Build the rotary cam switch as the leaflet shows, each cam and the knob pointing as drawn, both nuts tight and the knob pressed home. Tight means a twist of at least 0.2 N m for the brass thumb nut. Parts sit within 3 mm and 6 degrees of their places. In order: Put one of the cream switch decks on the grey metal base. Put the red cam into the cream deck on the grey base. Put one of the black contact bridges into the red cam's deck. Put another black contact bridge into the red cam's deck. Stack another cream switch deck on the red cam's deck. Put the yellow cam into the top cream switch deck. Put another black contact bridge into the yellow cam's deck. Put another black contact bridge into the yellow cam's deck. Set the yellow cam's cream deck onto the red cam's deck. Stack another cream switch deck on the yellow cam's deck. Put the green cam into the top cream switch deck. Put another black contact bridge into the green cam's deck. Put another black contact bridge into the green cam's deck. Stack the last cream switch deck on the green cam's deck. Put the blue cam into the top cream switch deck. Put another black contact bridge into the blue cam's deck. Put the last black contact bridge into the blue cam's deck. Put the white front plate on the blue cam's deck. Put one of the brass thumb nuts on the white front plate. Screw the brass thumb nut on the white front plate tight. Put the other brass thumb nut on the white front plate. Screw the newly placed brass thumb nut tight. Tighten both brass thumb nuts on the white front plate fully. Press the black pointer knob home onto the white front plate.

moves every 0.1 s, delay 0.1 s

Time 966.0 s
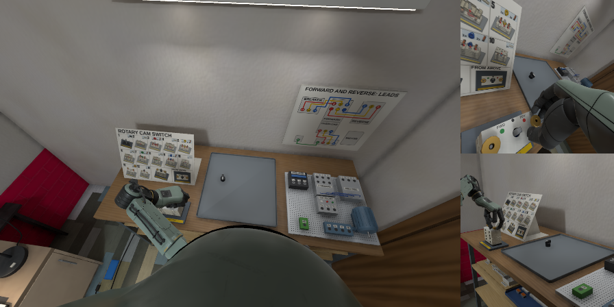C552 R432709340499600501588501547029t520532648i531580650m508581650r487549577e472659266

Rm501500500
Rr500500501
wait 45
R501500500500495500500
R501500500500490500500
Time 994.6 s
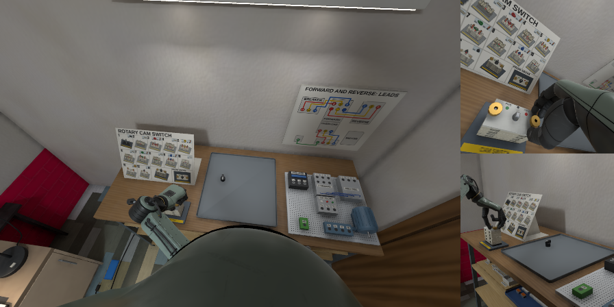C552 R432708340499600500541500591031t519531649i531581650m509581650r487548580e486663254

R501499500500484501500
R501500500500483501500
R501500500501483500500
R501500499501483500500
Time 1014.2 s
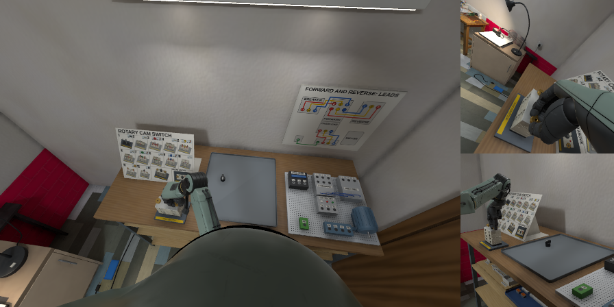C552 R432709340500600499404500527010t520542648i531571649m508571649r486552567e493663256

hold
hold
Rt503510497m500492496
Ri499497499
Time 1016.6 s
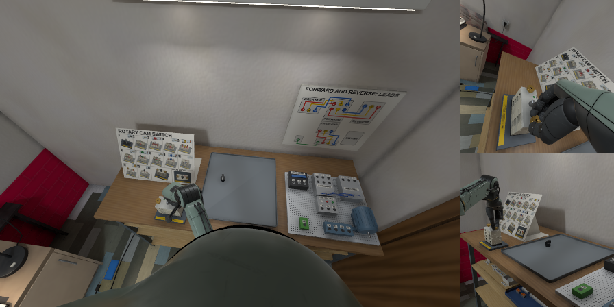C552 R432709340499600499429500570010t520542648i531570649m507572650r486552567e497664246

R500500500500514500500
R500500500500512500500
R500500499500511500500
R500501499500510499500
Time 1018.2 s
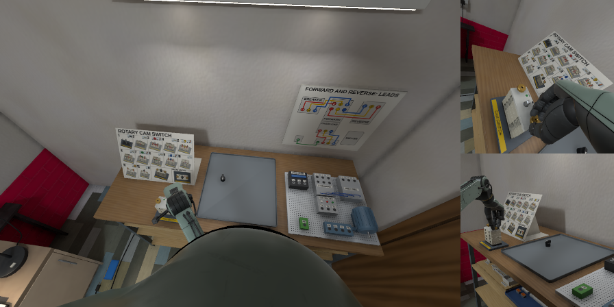C552 R432709340499600499451500587011t519542648i530571650m509571650r486552567e497664244

hold
hold
Rm499490496
Rt505511497i499495498m499490495
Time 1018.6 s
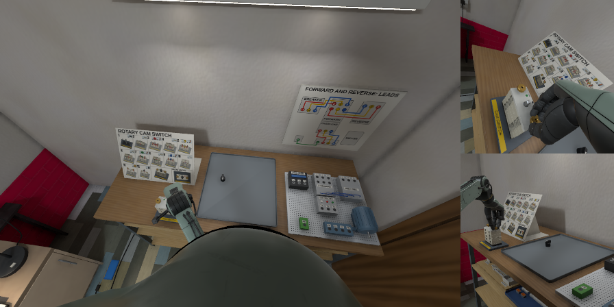C552 R432709340499600499451500587011t520541648i530571650m508571650r486552567e497664244

Rt505512497
hold
Rt505513496i499494498m500490495
Rt504514496
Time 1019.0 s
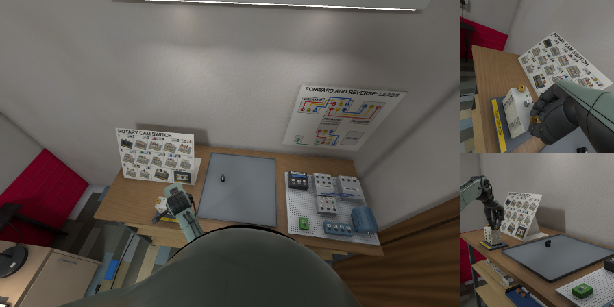C552 R432709340499600499451500587010t520541648i530571650m508571649r486552567e498664244

Rt504513496
hold
hold
hold
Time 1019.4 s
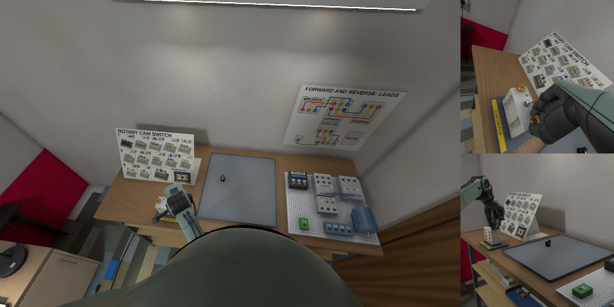C552 R432709340499600499451500587010t520542648i531571650m508571649r486552567e497664244

hold
hold
hold
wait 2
R500500499500505500500
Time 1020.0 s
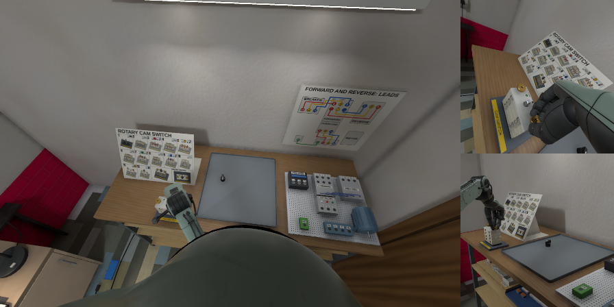C552 R432709340499600499451500587010t520542648i531571650m508571649r486552567e497664244

R500500499500509500500
R499501499500511500500t500511496m499494498
R499500499500512500500
R499500500500513500500
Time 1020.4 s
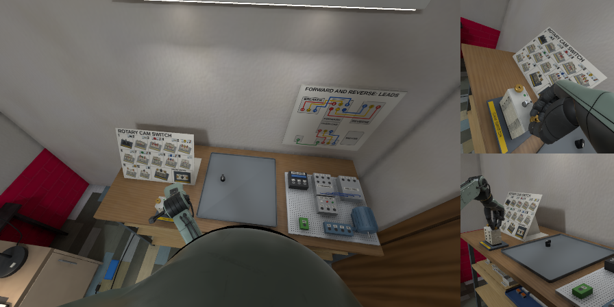C552 R432709340499600499461500592008t520543648i530570649m508570649r486552567e497664244

R500500500500514500500
R500500500500515500500t504512496m500492497
R500500500500515500500
R500500500500515500500
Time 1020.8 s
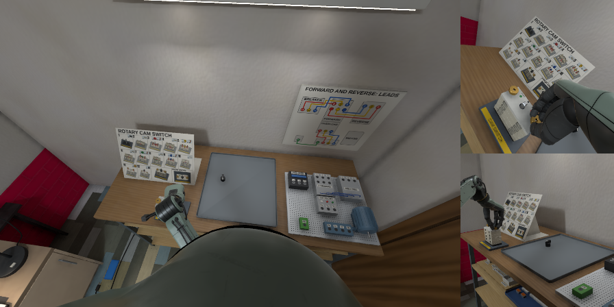C552 R432709340498600500484500599009t517543647i530569649m508571650r486552567e497664245

R500500500500515499500t507513497m499490496
R501500500499514499500
R501500500499514500500
R501500500500514500500t510512496i499498499m500490496
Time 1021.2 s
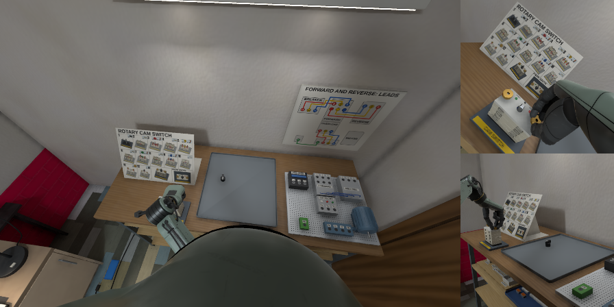C552 R432709340499600500505500600009t516542648i531568649m507572650r486552567e494664248

R501500500500513500500t503510497i499496499m500492497
R501500500500512500500t498509497i499497499
R501500500499510499500t495508497
R501500500499506499500t496508498m500493498
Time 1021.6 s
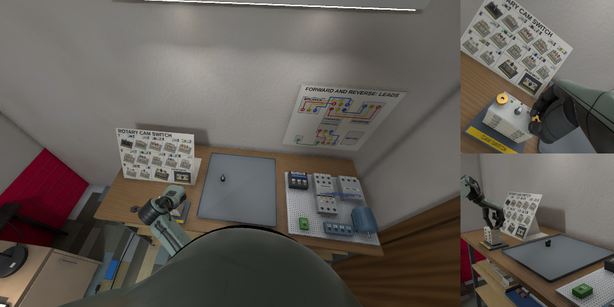C552 R432709340498600501522500598008t521543648i531569649m508571650r486552567e492664250

hold
R501500499500500500500
Rt498508497i500497499m500495498
Rt497506498i500499500m500496498
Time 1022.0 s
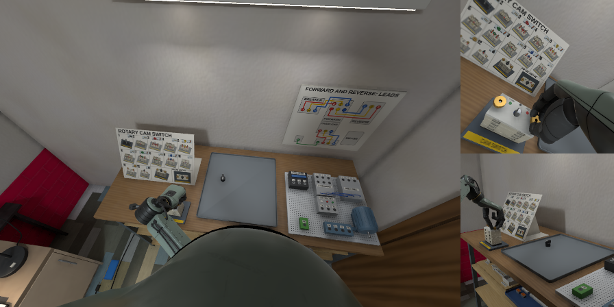C552 R432709340499600500528500596008t519542648i530569649m508571650r486552567e490664251

Rt498504498m500497498
Rt500503499m500497499r500500501
Rm500497499r500499502
Rt500504499m500496499
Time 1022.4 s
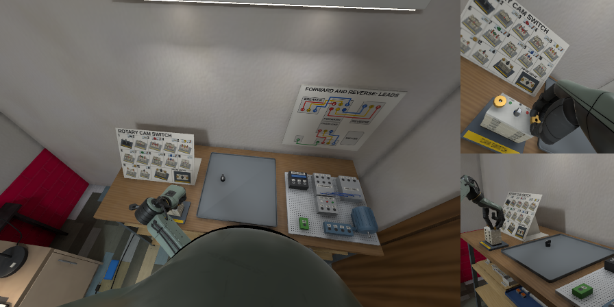C552 R432709340499600500527500596010t517542648i531569649m508571650r486552568e490664251

Rt500506498i499498499
Rt503506499i499497499m500495498r500501499
Rt504505499i499498499
hold
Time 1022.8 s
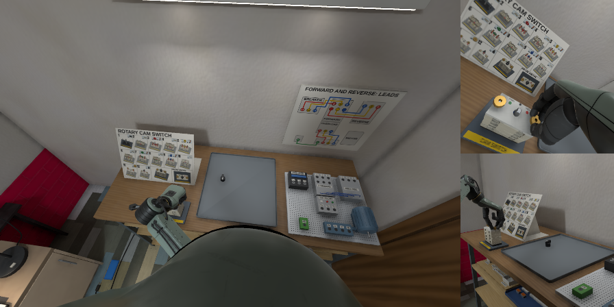C552 R432709340499600500527500596009t516542647i531570649m508571650r486551569e490664251

Rt502504499m500496498r500500501
Rt502505499
Ri499497499m500495498
Rt502507498r500500499
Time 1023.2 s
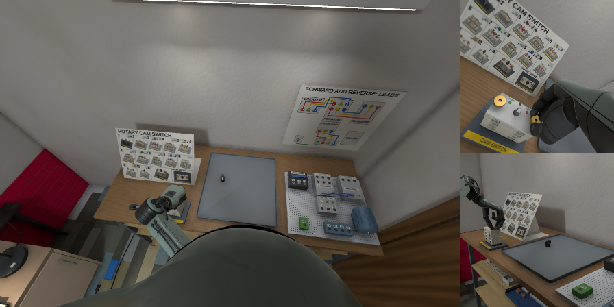C552 R432709340499600500527500596009t518542648i531570649m508571650r486552569e490664251

Ri499496499
hold
hold
hold
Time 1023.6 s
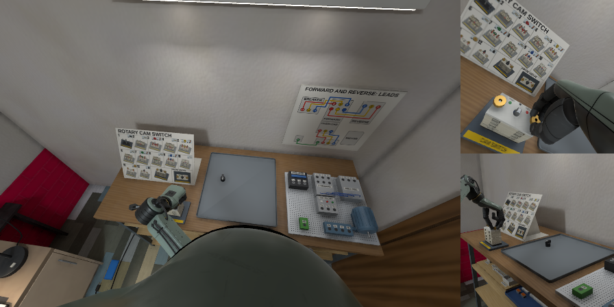C552 R432709340499600500527500596009t517542648i530570649m508571650r487552568e490664251

hold
hold
Rt502506498i500497499
hold
